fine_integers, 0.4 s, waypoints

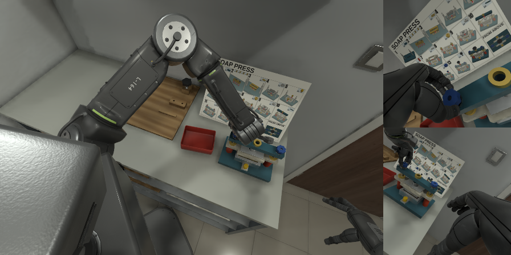R 542 -189 250, -10 27 -96, 72 68 12, 81, tips 13 -10 103, 18 89 104, 3 90 105, -11 90 102, -24 88 86. L 534 164 173, 0 1 -100, -63 -78 -1, 25, tips 13 -20 104, 20 -58 105, 4 -58 105, -8 -33 51, -18 -33 46. Base. Camera 187 -57 753, 29 47 -83, 88 -47 4
54229,-18949,25026,-11346,-27029,-3105,8060,1259,-1035,10330,1773,8902,10426,334,8951,10525,-1052,8993,10217,-2365,8786,8575,53421,16436,17283,-29543,10421,-5,2493,1280,-2036,10406,2042,-5776,10504,430,-5802,10492,-788,-3321,5068,-1764,-3287,4555,0,0,0

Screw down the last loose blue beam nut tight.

54238,-18767,25050,-11352,-27034,-3086,8060,1253,-1026,10332,1776,8898,10428,330,8947,10526,-1056,8989,10218,-2367,8783,8577,53349,16488,17258,-20751,23589,-38,932,1554,-5258,9049,1789,-4067,9948,496,-4234,9850,-787,-3419,4840,-1764,-3386,4383,0,3,1
